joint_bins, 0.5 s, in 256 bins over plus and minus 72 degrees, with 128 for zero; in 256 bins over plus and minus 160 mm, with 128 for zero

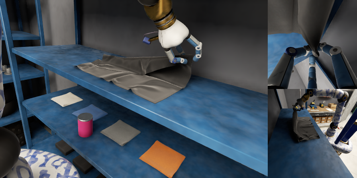R joints -13 1 15 93 -9 42 8, 548 238 1322, 66 25 -71, 64 32 70, 16, tips 0 -5 144, 10 7 145, -28 16 147. Torso joints 592. Camera 295 -276 1424, 15 91 -39, 99 -13 10

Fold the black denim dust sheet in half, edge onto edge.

133 119 122 137 144 151 124 3 128 128 128 128 128 128 128 128 128 128
